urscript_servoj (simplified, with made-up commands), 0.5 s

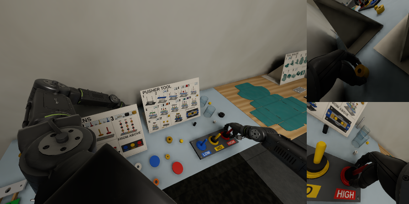R joints 71 32 -98 62 86 -29 -4, 644 -166 53, 0 0 -100, 82 57 0, 40, tips 13 13 105, 20 65 105, 5 64 105, -8 36 47, -18 35 43. L joints 67 82 -114 87 149 -23 -87, 402 448 21, 0 0 -100, -77 64 0, 35, tips 12 -14 105, 20 -61 105, 5 -61 105, -8 -34 55, -18 -33 49. Torso joints 836. Base. Head 35 46. Camera 120 48 657, 57 40 -72, 57 -82 0
right: servoj([1.2310, 0.5618, -1.7077, 1.0811, 1.5007, -0.5096, -0.0755])
right: rq_move(130)
right: set_thumb([0.013, 0.013, 0.105])
right: set_index([0.020, 0.065, 0.105])
right: set_middle([0.005, 0.064, 0.105])
right: set_ring([-0.008, 0.036, 0.047])
right: set_little([-0.018, 0.035, 0.043])
left: servoj([1.1775, 1.4341, -1.9829, 1.5165, 2.6076, -0.3997, -1.5153])
left: rq_move(144)
left: set_thumb([0.012, -0.014, 0.105])
left: set_index([0.020, -0.061, 0.105])
left: set_middle([0.005, -0.061, 0.105])
left: set_ring([-0.008, -0.034, 0.055])
left: set_little([-0.018, -0.033, 0.049])
set_torso([0.836])
set_base([0.000, 0.000, 0.0000])
set_head([0.6096, 0.8037])

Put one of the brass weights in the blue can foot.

right: servoj([1.4019, 0.6384, -1.7363, 1.3164, 1.4048, -0.6368, 0.1518])
right: rq_move(92)
right: set_thumb([0.013, 0.006, 0.105])
right: set_index([0.020, 0.071, 0.105])
right: set_middle([0.005, 0.071, 0.105])
right: set_ring([-0.008, 0.034, 0.053])
right: set_little([-0.018, 0.033, 0.049])
left: servoj([1.1758, 1.4330, -1.9824, 1.5155, 2.6101, -0.3988, -1.5171])
left: rq_move(202)
left: set_thumb([0.013, -0.029, 0.102])
left: set_index([0.019, -0.054, 0.104])
left: set_middle([0.005, -0.055, 0.104])
left: set_ring([-0.008, -0.034, 0.053])
left: set_little([-0.017, -0.033, 0.048])
set_base([0.000, 0.000, -0.0001])
